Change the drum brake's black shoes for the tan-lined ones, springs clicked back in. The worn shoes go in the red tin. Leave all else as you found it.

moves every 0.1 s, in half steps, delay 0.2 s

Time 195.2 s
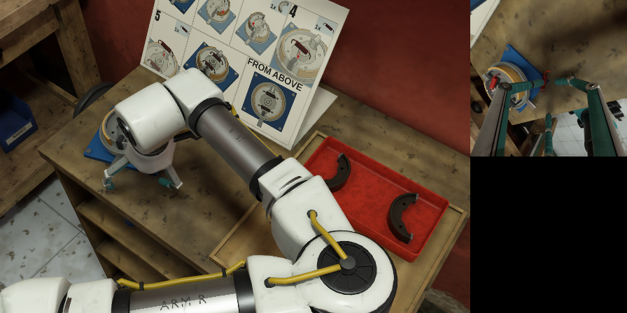C554 R459707391488592536481534408068t500483700i519511700m429541700e525629301

Rt500499500
Rt500499501
R498496501t500499503
R497488504t500502502
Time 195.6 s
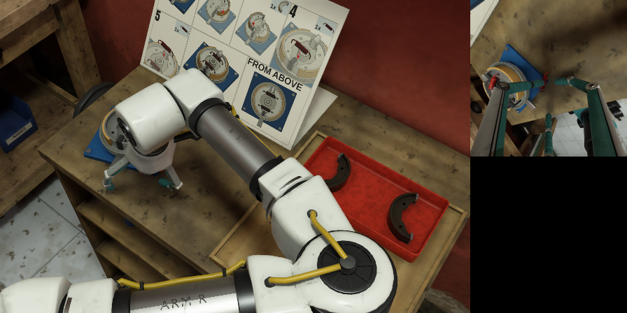C554 R459707391488593536481533408068t500482698i519511700m429541700e525629301

R497482506t500503502
R498474508t500504500
R498474508497502499500t500500499
R498480508493506499500
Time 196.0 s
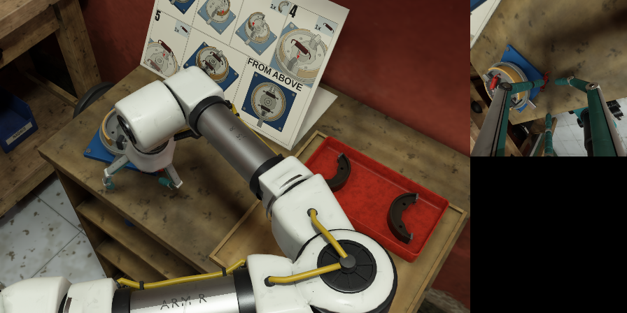C554 R459706392488593535481533407068t500483701i519511700m429541700e525628302

R498488508487514498500t500498499
R499492510482520496500
R500492509477526496500t500499500
R500494512475528496500
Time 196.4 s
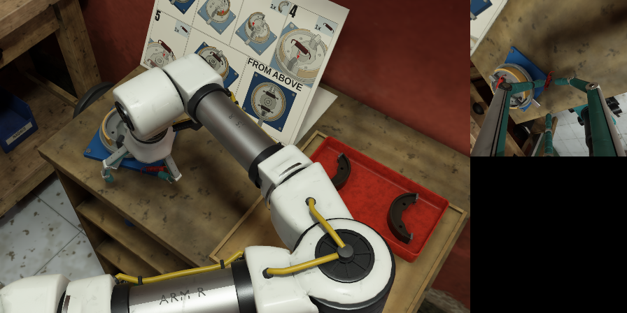C554 R459703393489594533479530407068t500483700i519511700m429541700e524627305

R501494513474528494500
R501494513476528493500
R501494511480524493500
R499496507485518494500e485484535
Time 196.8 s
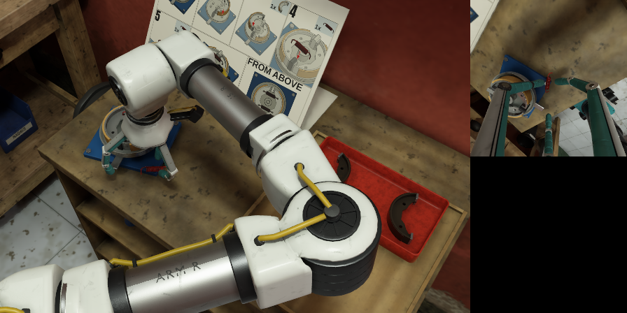C554 R460702394495598521465518408068t500483700i519511700m429541700e522624315

R497496504491512496500
hold
R497498499
hold
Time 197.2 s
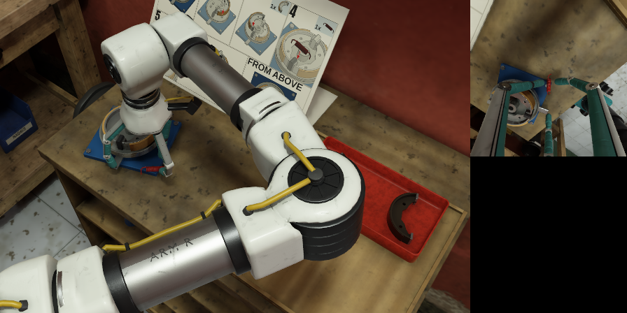C554 R461702395500599511455510411068t500483700i519511700m429541700e519621323

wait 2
Rt500502500i494497500m500500502
Rm490506497
Rm487508496
Rm487508495
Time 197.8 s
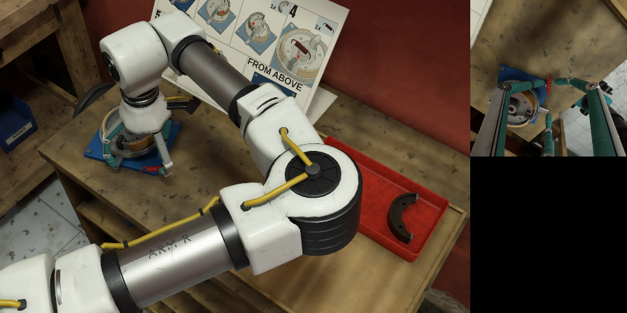C554 R461702395501599511454510412068t500483700i518511700m428541700e519621323

Rm491505497
Rm494503498
Rm495503499
Rm495503499
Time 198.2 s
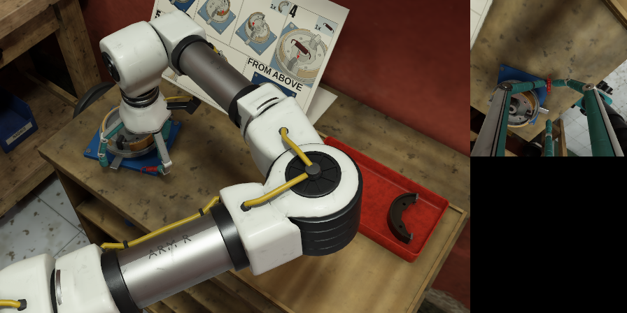C554 R461702395501599511454510412074t500485700i513508700m414550696e519621323

Rm496503499
Rm495503498
Rm495503498
Rm495503498
Rm495502498
Rm495502498
R498502501496500500500
R497510504488502500500
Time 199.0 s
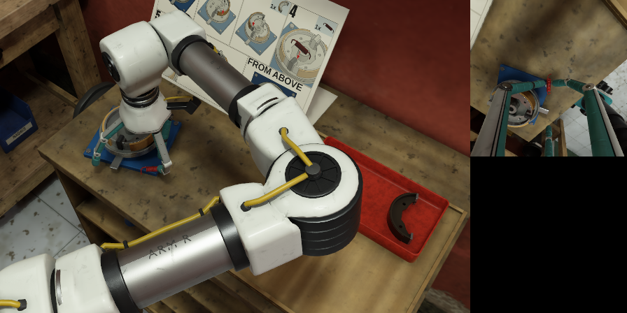C554 R461702395501599511454510412084t500485700i513508700m401557691e519621323

R497518504486502499500
R496522505486502499500
R496522502490502499500
R496520500
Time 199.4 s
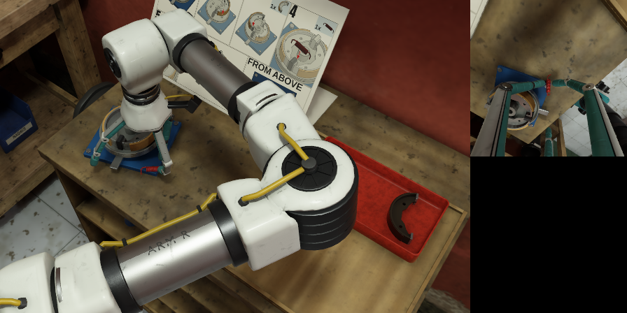C554 R461704396501600506453506412087t500485700i513508700m397559690e518621326

R497516499
hold
hold
hold
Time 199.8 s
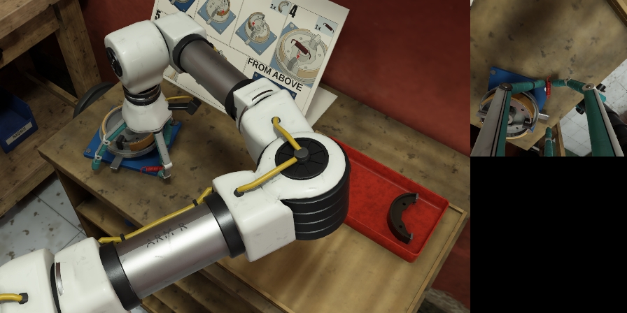C554 R460707396501600502453502412087t500485700i513508700m397559690e517623329

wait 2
Rt500505500i496497500
hold
Ri497498500
Ri497498499
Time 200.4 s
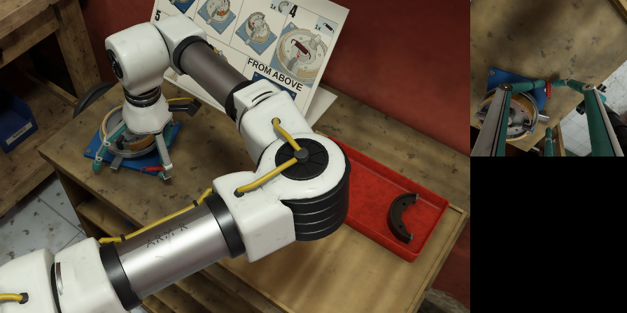C554 R461708396501600502453502412085t500486700i513507700m397559690e517623329

Rt500503499i496497499
Rt500504498i495496498
Rt500505498i494495498
Rt500505498i494494498
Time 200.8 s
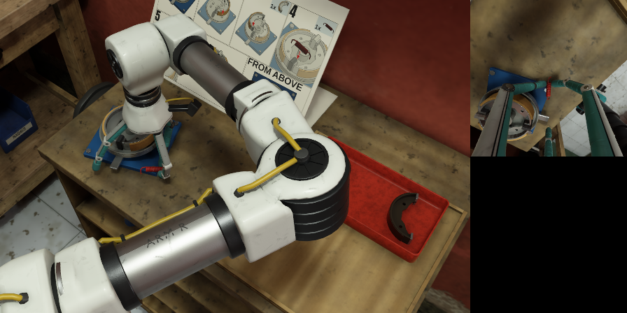C554 R461708396501600502453502412082t500488700i510507700m397559690e517623329

Ri494492497
hold
hold
R497486499
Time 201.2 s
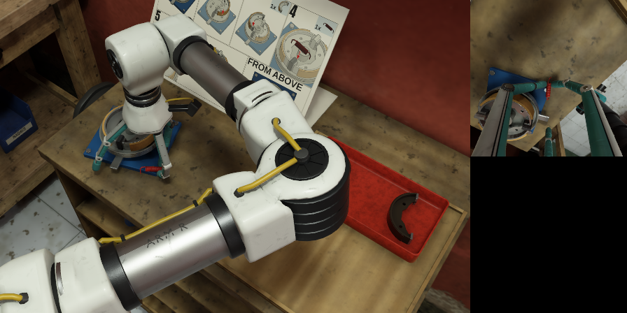C554 R461708396501600502453502412081t500489699i509507700m397559690e517623329

R497470499
R497444499
R496424500500496500500
R492416507496474502500
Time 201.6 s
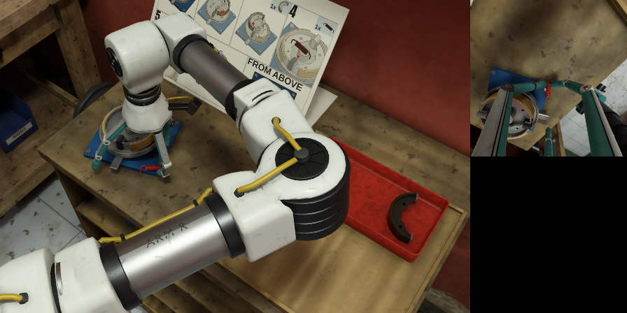C554 R461706396501600502453502412081t500489699i509506700m397559690e517622329

R485424510493448504500
R482444517489426506500
R478466519490416508500e481494536
R477482520490410510500e480500538
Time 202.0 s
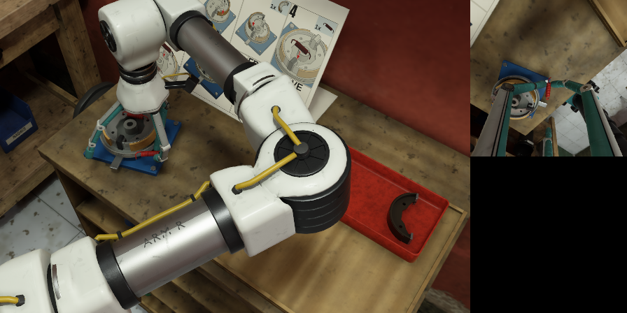C554 R460694396500600500463500407081t500489699i509506700m397559690e516618330

R477492520491408512500
R477496520491408512500
R476498518492408514500
R476498518493408516500
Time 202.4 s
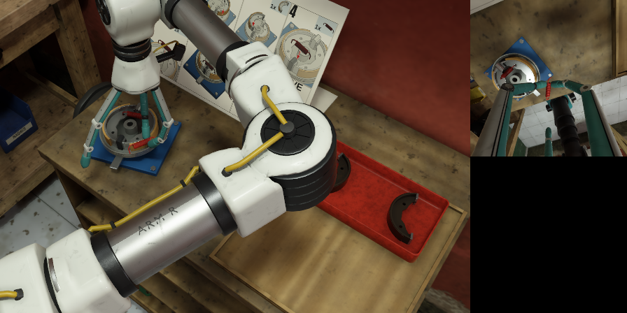C554 R456690399496600493513494401081t500489699i509506700m397559690e512617336

R477498517492408518500
R478498519493410520500
R477498520494410522500
R477498520495410523500
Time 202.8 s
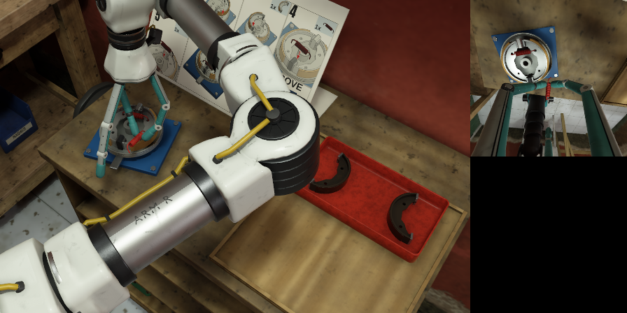C554 R453690402493599485562493422081t500489699i509506700m397559690e509620343

R477498520496410525500e477516533
R477498520494410526500
R477500520495410528500
R477500520496410530500
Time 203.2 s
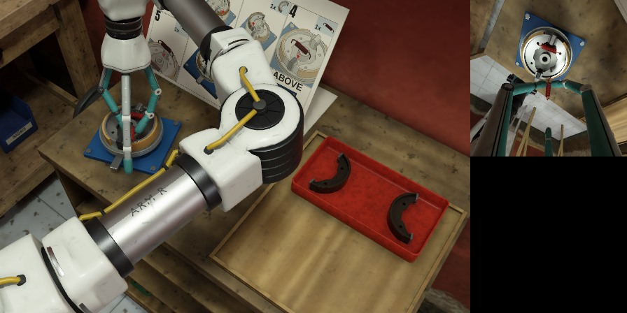C554 R450690405490597477593501463081t500489699i509506700m397559690e505624349

R477500520497412531500e472502532
R477500520498412533500e470498533
R477500520498414533500e469490531
R477508517498420533500e472496527
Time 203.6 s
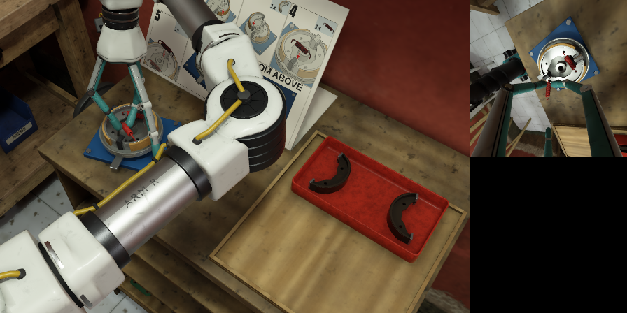C554 R446690408488594468597518514081t500489699i509506700m397559690e500626355

R483514514498432529500e473504526
R486526508500454521500
R490534503500474512500
R496528500
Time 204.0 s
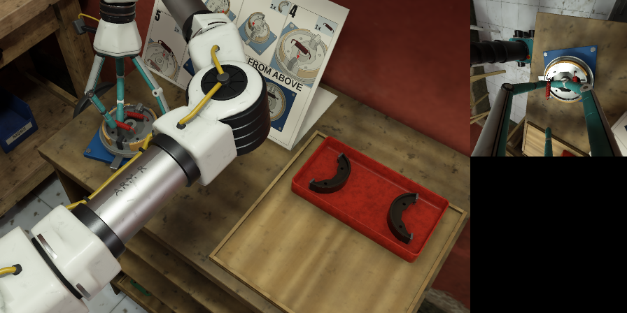C554 R443691411487591461576535555081t500489699i509506700m397559690e495625360

hold
hold
hold
hold
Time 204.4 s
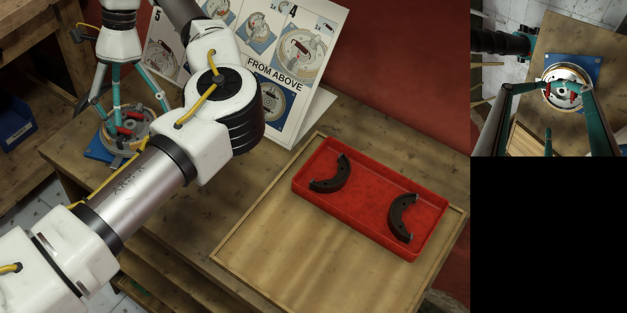C554 R442696411487590459567539563081t500489699i509506700m397559690e494627361

R498500501502498499500
R499502503504498500500
R500504504504496500500
R499506503
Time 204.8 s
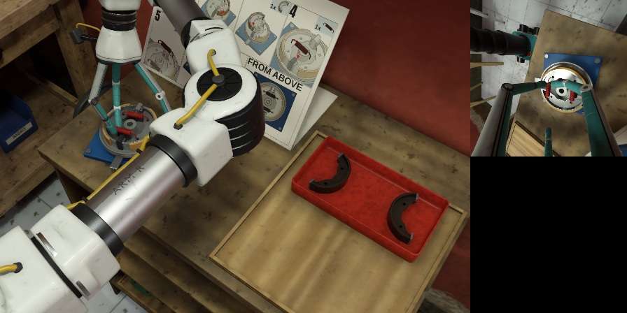C554 R442696411487590459567538563081t500489699i509506700m397559690e494628361

hold
hold
hold
hold
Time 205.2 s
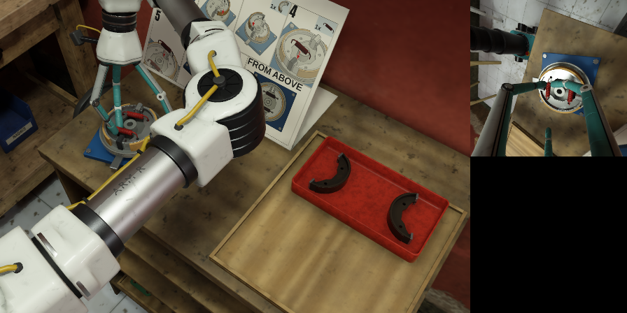C554 R442697412487591460566538565081t500489699i509506700m397559690e494628361

hold
R497500499502500499500
R497502499504498498500
R497502499
R497502499
hold
R497502499
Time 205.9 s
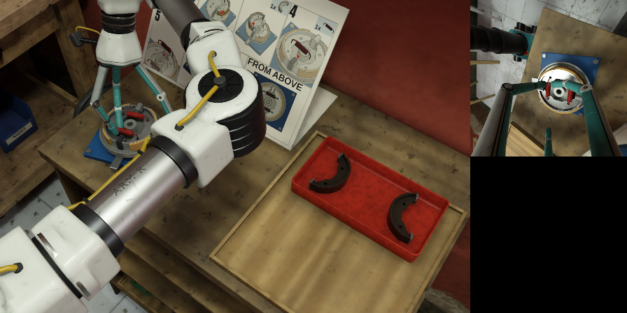C554 R442698412488592461566536566081t500489699i509506700m397559690e494628361

hold
hold
hold
hold
